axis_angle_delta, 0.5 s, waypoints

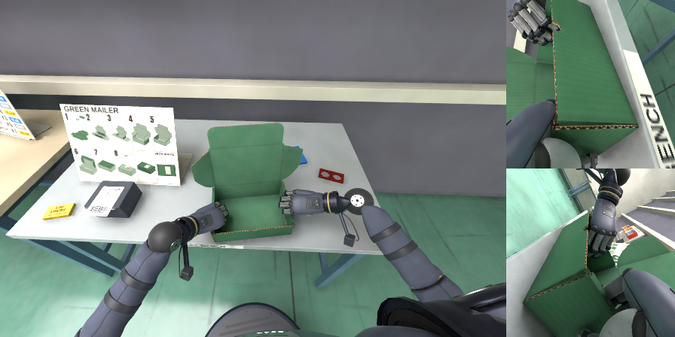R 430 -186 43, 45 29 -84, 4 94 34, 5, tips 15 37 123, 20 55 124, 4 58 124, -12 61 121, -27 66 110. L 451 70 18, 55 9 -83, -19 98 -2, 4, tips 11 -49 122, 20 -65 123, 4 -70 124, -13 -73 121, -27 -75 109. Base. Head -10 48. Camera 125 -13 623, 66 -12 -74, -17 -98 0

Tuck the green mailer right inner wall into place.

right position: 0.2 0.0 -0.6; rotation: -1.00 0.04 -0.08 12.3; gripper: 0.0; thumb: 0.5 1.9 -0.7; index: 0.0 -0.6 -0.2; middle: 0.1 -1.0 -0.5; ring: 0.1 -0.6 -0.2; little: 0.0 -0.8 -0.2
left position: 0.0 0.3 -1.2; rotation: 0.72 0.64 0.27 1.1; gripper: 0.0; thumb: 0.8 -2.9 -1.7; index: 0.0 1.3 -0.3; middle: 0.0 0.6 -0.1; ring: 0.0 0.5 -0.1; little: 0.0 0.1 0.0
base: 0.0 0.0 0.1
head: 0.1 0.0
